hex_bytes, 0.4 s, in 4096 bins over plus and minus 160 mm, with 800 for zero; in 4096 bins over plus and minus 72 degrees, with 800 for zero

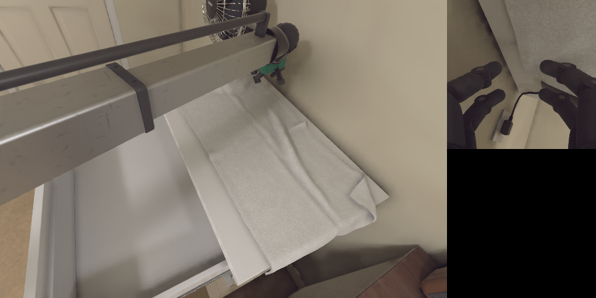R 205 374 737, 7 75 66, -89 34 -30, 41, tips 18 -29 147, 18 28 147, -18 28 147, -18 -28 147. Camera 602, 9 75 66, 99 -12 0

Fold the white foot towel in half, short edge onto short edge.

70D76C6B68027FC800AE6800800800800800800800800800800800800
